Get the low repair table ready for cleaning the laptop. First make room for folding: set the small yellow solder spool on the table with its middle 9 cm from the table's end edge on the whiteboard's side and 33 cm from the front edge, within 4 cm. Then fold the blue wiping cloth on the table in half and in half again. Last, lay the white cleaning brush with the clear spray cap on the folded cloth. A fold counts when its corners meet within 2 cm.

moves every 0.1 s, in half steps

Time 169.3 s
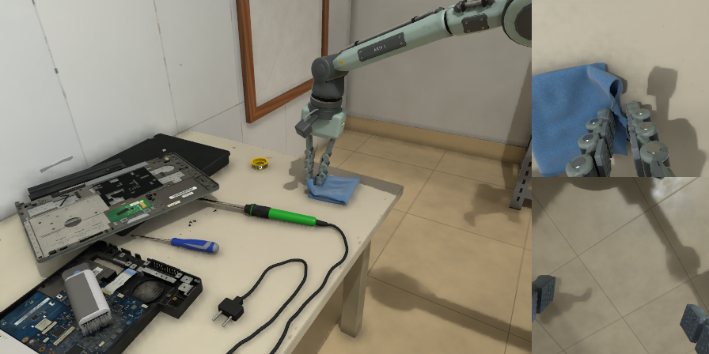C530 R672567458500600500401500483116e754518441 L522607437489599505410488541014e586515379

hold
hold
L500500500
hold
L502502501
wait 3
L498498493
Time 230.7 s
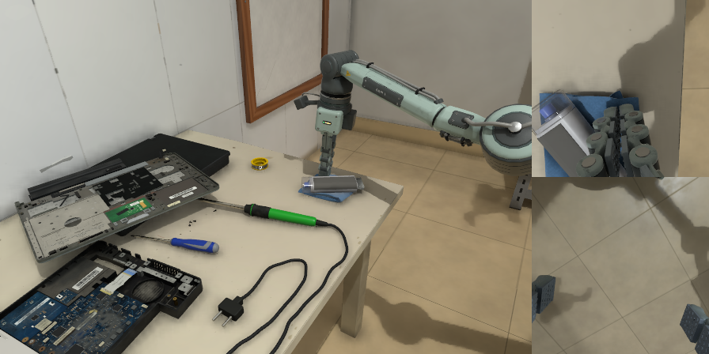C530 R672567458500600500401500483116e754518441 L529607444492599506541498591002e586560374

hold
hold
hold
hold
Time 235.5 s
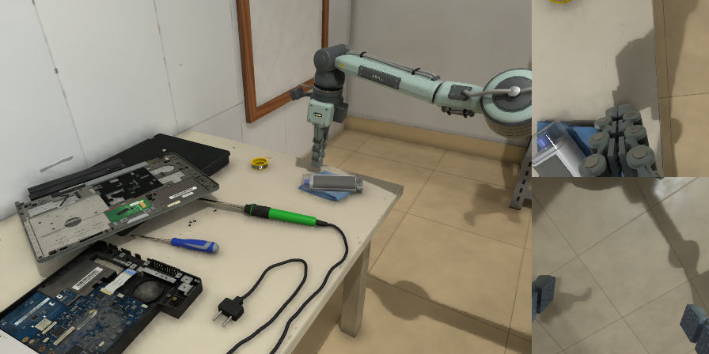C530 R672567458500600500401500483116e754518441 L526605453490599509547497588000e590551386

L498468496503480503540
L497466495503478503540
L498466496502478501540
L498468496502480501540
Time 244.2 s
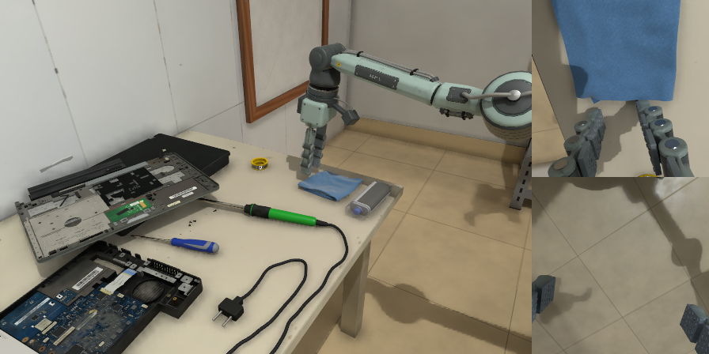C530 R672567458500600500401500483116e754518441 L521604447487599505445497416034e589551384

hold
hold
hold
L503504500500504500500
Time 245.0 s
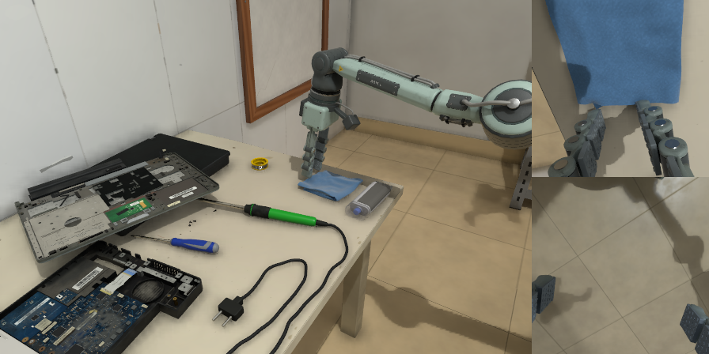C530 R672567458500600500401500483116e754518441 L522607447487599506441497419034e588554382

L502510501500502500500
L502510501
L502508501
L500506500
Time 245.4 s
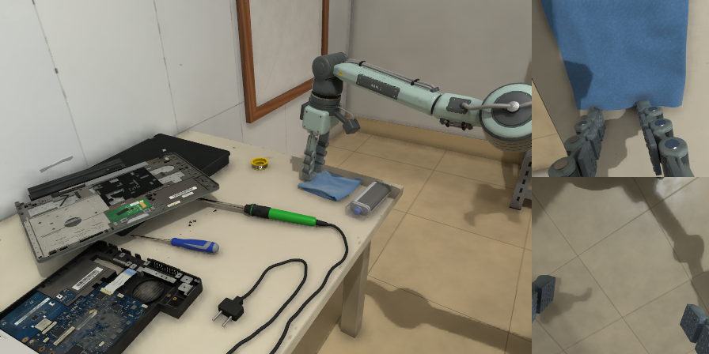C530 R672567458500600500401500483116e754518441 L523609447487599506441497420034e589555382

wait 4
L500504500
L500506500
L500508500
hold
hold
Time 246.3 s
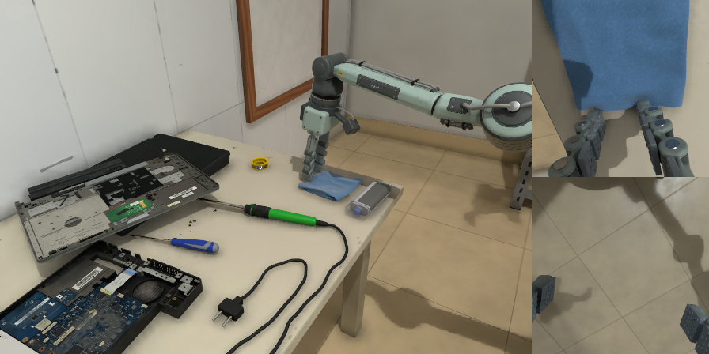C530 R672567458500600500401500483116e754518441 L523609447487599506441497420034e589555382

L500510500500500500500
hold
hold
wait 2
L500512500499500502500
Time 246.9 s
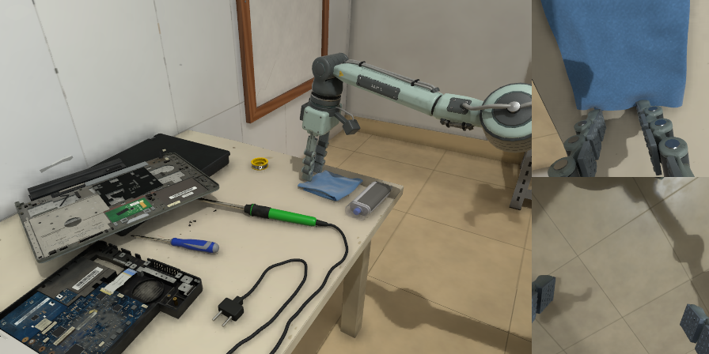C530 R672567458500600500401500483116e754518441 L523609447487599507441498420034e589555382

L500512500496500502500
hold
hold
hold
hold
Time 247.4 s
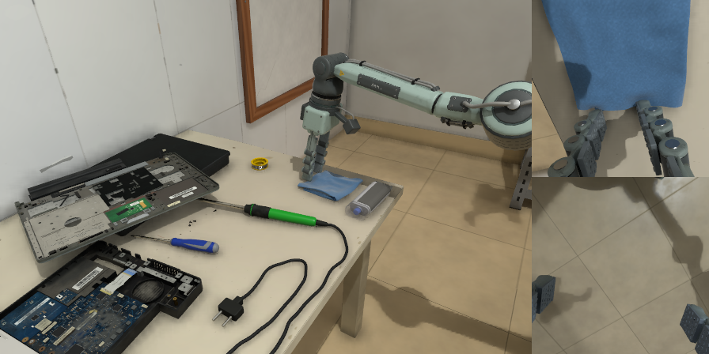C530 R672567458500600500401500483116e754518441 L523609448487599505441496420034e589554383

hold
hold
L500512497499500502506
hold
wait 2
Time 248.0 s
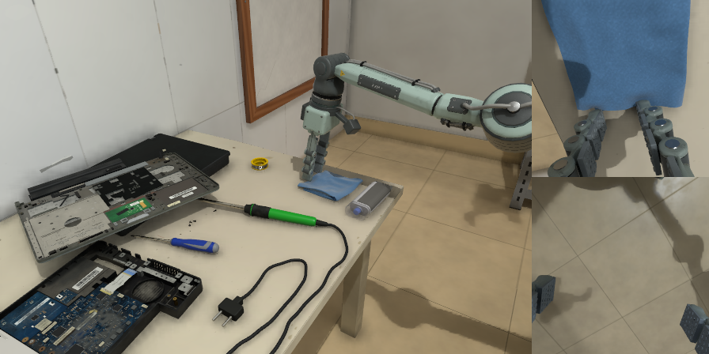C530 R672567458500600500401500483116e754518441 L523609448486599506441496420035e589555382

hold
L500512500
L500512500498500499506
hold
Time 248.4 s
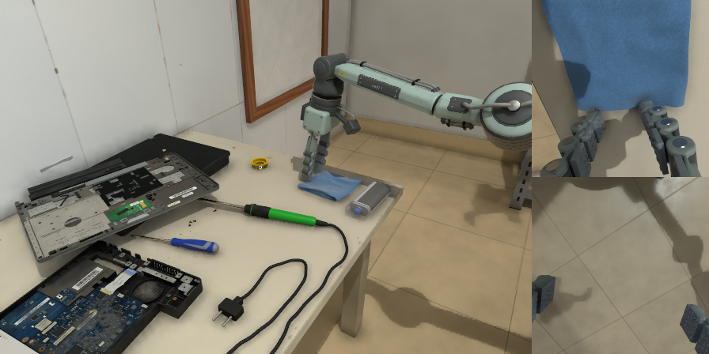C530 R672567458500600500401500483116e754518441 L523609448486599505441496420045e589555383

hold
hold
hold
L501512498
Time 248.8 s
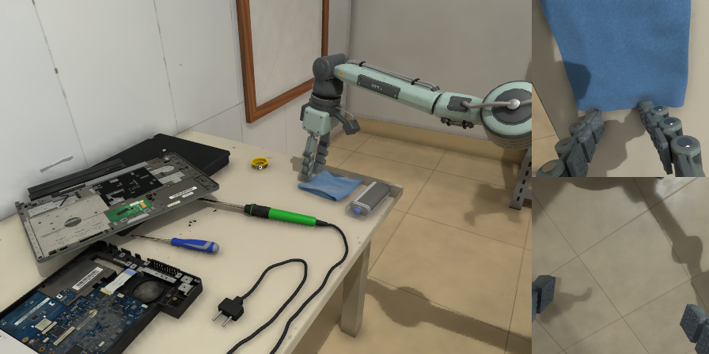C530 R672567458500600500401500483116e754518441 L523609448486599505441496420046e589554383

hold
hold
hold
L501508498
hold
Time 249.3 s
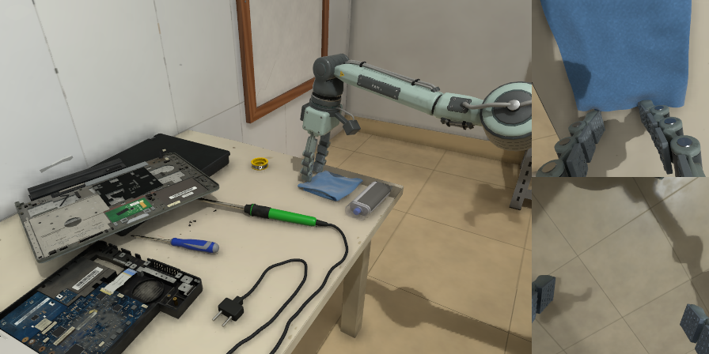C530 R672567458500600500401500483116e754518441 L523609448486599505441496420046e589555383

hold
L501506498500500500505
hold
L498506499
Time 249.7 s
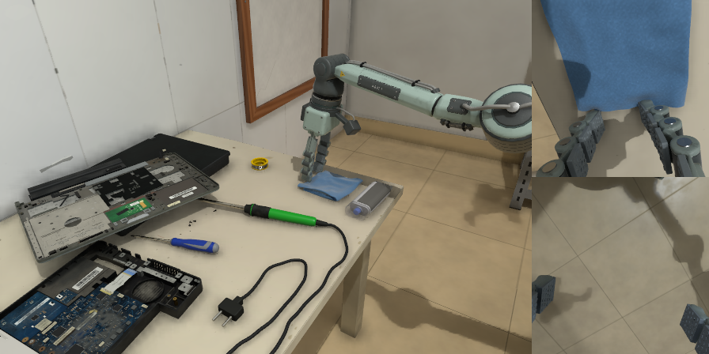C530 R672567458500600500401500483116e754518441 L523609448486599505441496420046e589555382

hold
hold
hold
hold
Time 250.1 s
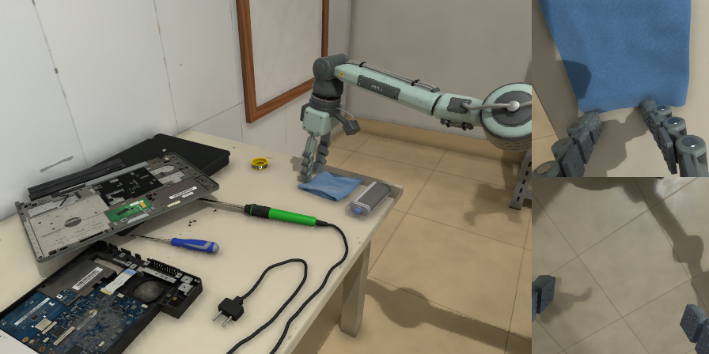C530 R672567458500600500401500483116e754518441 L523609447486599505441496420051e589555382

hold
hold
hold
hold
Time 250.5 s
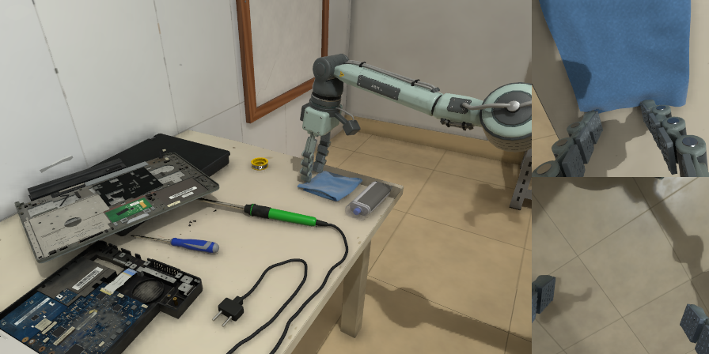C530 R672567458500600500401500483116e754518441 L523609447486599505441496420051e589555382

hold
L501504498499500502503
L498504496
L497504495500500500507
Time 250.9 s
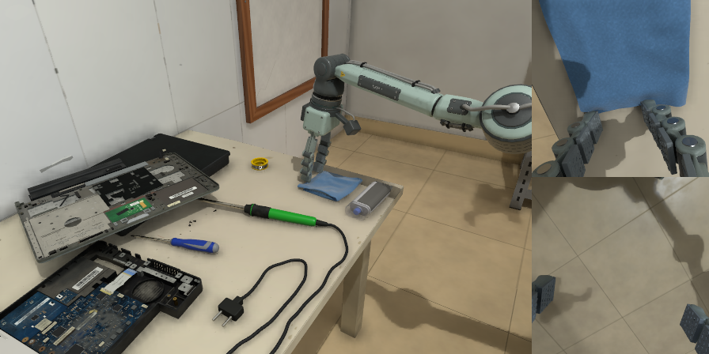C530 R672567458500600500401500483116e754518441 L522609447486599505441495420052e589555382

L497504495
L498504496
hold
hold
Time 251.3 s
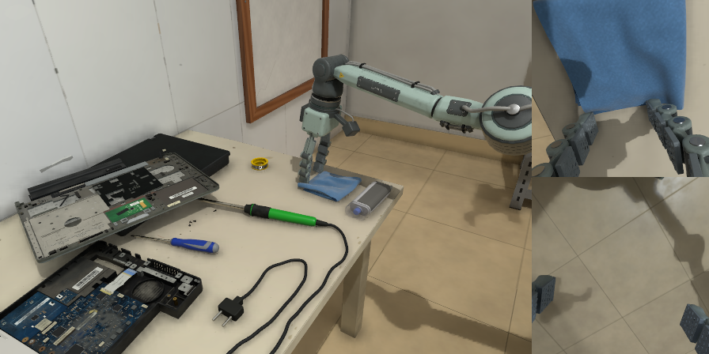C530 R672567458500600500401500483116e754518441 L522609447486599506441496420058e588556381

hold
L498506499
hold
hold
hold
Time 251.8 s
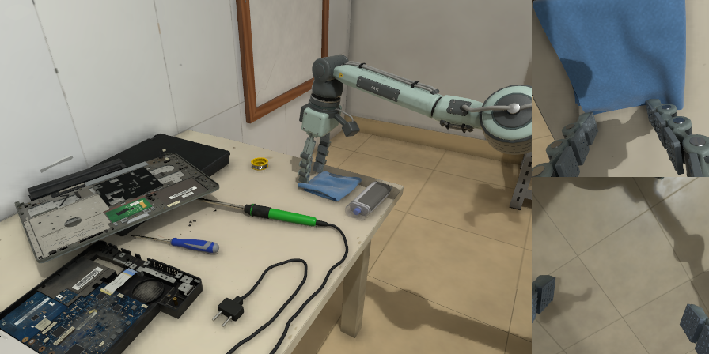C530 R672567458500600500401500483116e754518441 L522609447486599506441496420058e589555381

L501506498497502500490
L504506498497504500490
L506506499500504500490
L506506499500506500500
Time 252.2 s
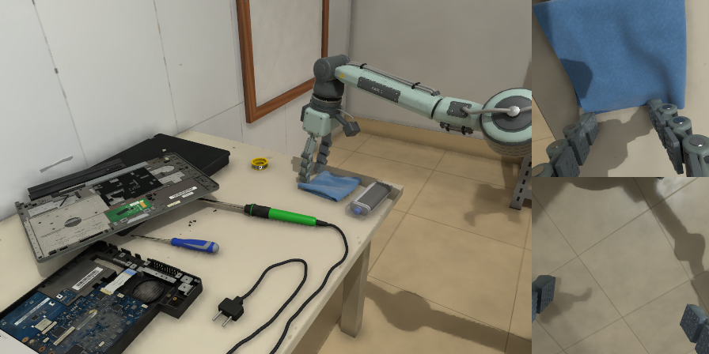C530 R672567458500600500401500483116e754518441 L522609447486599506439496421057e588556381

L507508498498506499500
L507510498498506499500
L507510498498506499500
L508510499498506499500
